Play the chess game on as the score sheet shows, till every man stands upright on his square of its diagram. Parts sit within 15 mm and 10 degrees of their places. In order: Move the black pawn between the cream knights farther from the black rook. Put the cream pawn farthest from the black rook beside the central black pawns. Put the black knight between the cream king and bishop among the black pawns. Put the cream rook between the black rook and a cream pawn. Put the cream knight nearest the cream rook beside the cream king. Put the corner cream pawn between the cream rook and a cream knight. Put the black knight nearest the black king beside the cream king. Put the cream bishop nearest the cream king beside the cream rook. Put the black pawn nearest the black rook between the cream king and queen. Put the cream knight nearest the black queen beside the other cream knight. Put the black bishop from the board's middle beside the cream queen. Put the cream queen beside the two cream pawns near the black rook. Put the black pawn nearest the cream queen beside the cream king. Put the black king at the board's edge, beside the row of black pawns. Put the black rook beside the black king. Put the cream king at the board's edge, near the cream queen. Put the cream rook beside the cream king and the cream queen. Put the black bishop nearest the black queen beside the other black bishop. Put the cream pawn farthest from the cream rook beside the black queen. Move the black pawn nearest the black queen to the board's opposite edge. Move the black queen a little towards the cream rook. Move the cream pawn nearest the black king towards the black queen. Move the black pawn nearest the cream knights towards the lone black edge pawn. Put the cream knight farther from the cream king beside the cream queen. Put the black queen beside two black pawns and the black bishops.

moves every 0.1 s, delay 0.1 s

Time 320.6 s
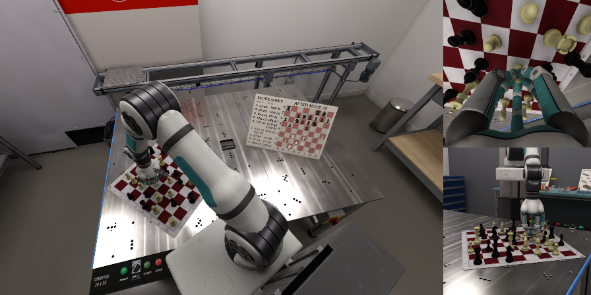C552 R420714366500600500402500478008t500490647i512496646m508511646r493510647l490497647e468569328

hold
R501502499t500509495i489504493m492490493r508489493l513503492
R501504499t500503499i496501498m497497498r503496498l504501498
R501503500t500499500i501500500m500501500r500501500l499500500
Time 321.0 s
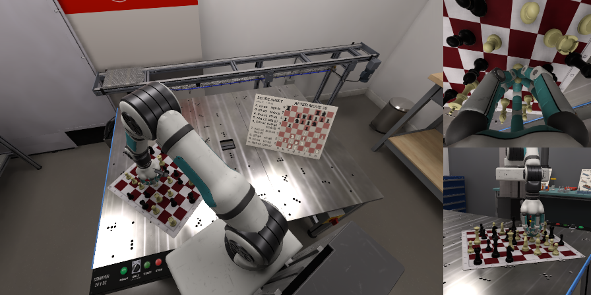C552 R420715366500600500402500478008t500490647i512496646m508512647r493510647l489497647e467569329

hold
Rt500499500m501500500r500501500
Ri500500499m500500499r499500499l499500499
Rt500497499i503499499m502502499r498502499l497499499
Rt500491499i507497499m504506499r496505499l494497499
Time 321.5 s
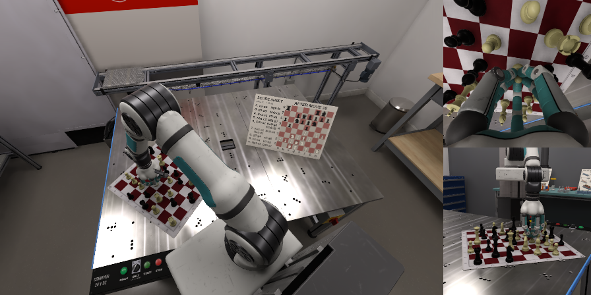C552 R420715366500600500402500478012t500488648i514496646m509513647r492512647l488497647e467570329

Rt500489499i508497500m505508500r495507499l493497500
Rt500493500i505498501m503505501r497504500
Rt500498500m501501501
Rt500501500i499500501m499498500
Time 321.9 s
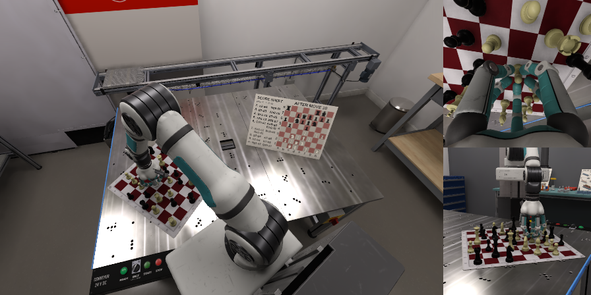C552 R420715366500600500402500478028t500478647i521493646m514519647r488517646l481494647e467570329

Rm498497500
Rt500501500
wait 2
R501489500
R500478502500501500500t500498500i502500500m501501500r499501500l498499500
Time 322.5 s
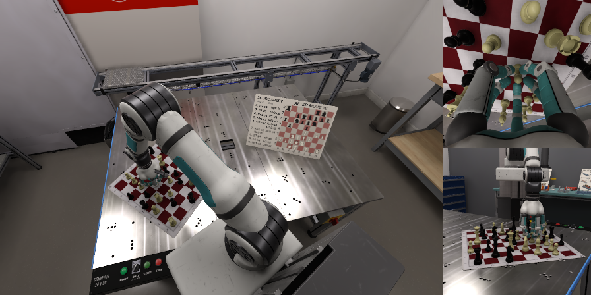C552 R420715366500600500402500478025t500480647i519493647m512516647r488517646l480494647e468568328

R498469511500503500500t500495500i505499500m503504500r498503500l496498500
R494466522500504500500
R490473533500507500500i503499500l497499500
R487483541500509500500
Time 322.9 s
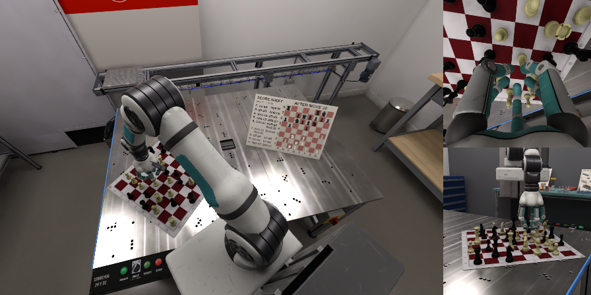C552 R418701373500600500401500483032t500475647i523493647m514519647r486519646l477492647e471565329

R487492545500509500500r499501500
R487496546500509500500
R487498546500510500500
R486499545501510501500
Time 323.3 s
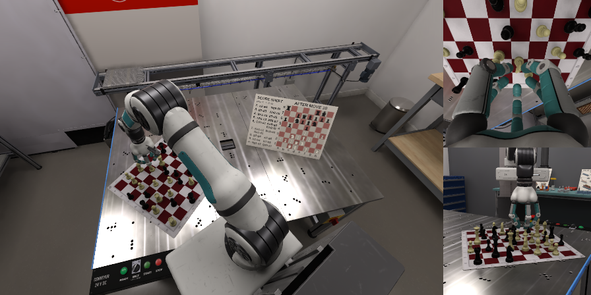C552 R411698393500600500400500497034t500475647i524493647m515520647r485520646l476492647e470576337

R486500545501509501500
R487500543501508500500
R490500535500507500500
R493500525500506501500
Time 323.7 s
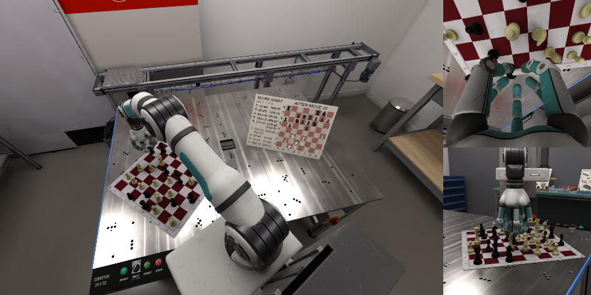C552 R405699412501600500401501511034t500475647i524493647m515520647r485521646l476492647e467594345

R497499513501503501500
hold
hold
hold
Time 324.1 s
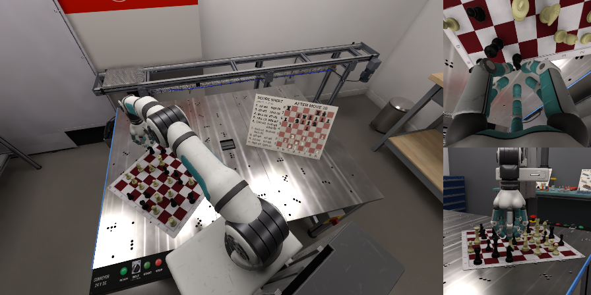C552 R403699417500600500401500515034t500475647i524493647m515520647r485521646l476492647e467598346

R501511500500503500500
R501523500500505500500
R501528500
R501523500t500502500i498500500m499498500r501499500l502501500
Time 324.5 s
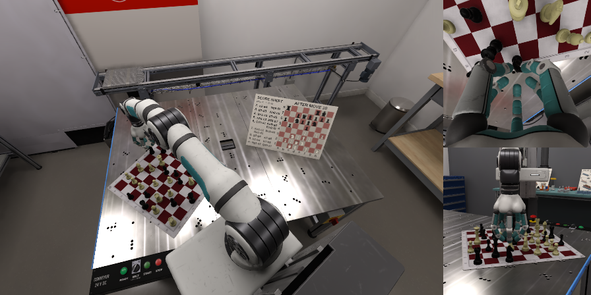C552 R403706417500600500402500519034t500475647i524493647m515520647r485521646l476492647e466605347

R501517500501501501500t500505500i495501500m497496500r503496500l505502500
R501510500m497496500
R502504499500500500500t500505500i495502500m497495500r503496500l505502500
Rt500505500i495502500m497495500r503496500l505502500
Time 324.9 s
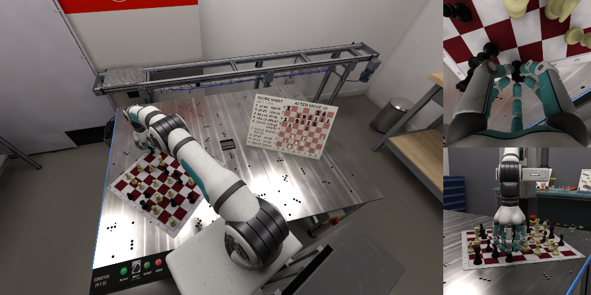C552 R403713417500600500402500520026t500479647i520493647m512517647r487518647l480494647e466608347

Rt500505500i495502500m497495500r503496500l505501500
Rt500505500i494502500m496495500r503496500l506501500
Rt500500499i494502499m499499499r500500499l506501499
Rt500499499i494502499r500500499l506502499
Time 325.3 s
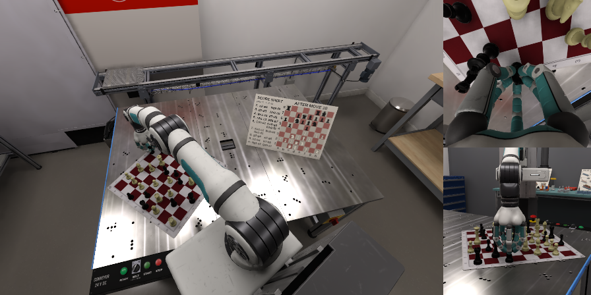C552 R403713417500600500402500519019t500483648i514495647m511513648r489515648l485495647e466608347

R502498500i494502499l501500499
R502489499
R503477499500501500500t500503499i496501498m496496498r503496498l505502497
R505464498500502500500t500507497i491503494m493491495r506492495l511504494
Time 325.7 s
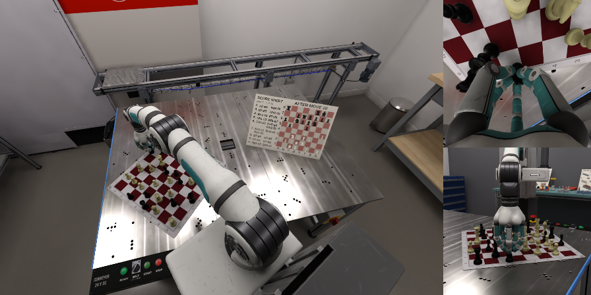C552 R403710417500600500402500520021t500482646i510497647m511514647r488516647l486495647e467604347

R509457496500504500500t500511494i487504490m490487491r510487491l517506490
R515454493500506500500t500510495i486504490m490487491
R521457490500509500500m490489492l516505491
R528467486499512500500t500508496
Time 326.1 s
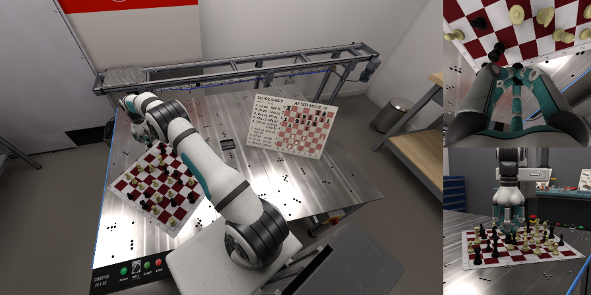C552 R408692415500600501404500527016t500485645i509497645m510511646r489514646l488497646e471584344

R534479483499515500500l516504491
R537492482500516500500i487504492m489490492
R537505483500516500500
R529523487499512500500
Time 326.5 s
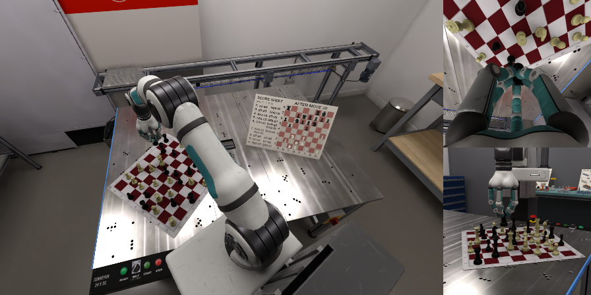C552 R422685408499600501412499548015t500485645i509497646m510511646r489514646l488496646e479568339

R519538491499508499500
R510545495499505499500r511490493l517503490
R505544498500502500500
R503535499
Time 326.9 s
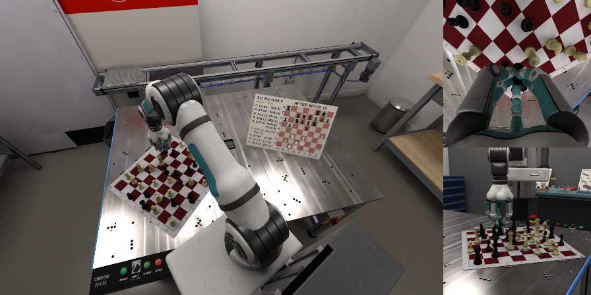C552 R429702404500600500418500558015t500485645i509497646m510511646r489513646l488496646e477575343

R502525499
R501512499m488491492
hold
R501499500
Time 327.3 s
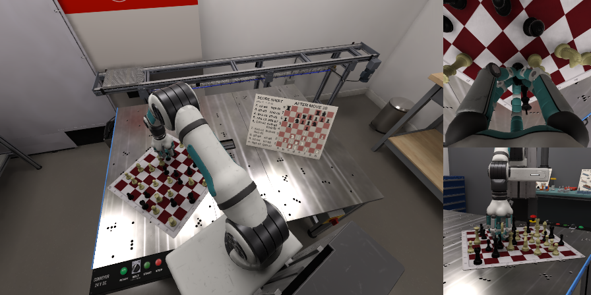C552 R430712404500600500418500558015t500485645i509497646m510511646r489513646l488496646e476579345

hold
Rt500506497i490503494m491493494r509493494l513502493
R501501500t500502499i497501498m497498498r503497498l505501498
R501504500t500499500i501500500m500501500r500501500l499500500
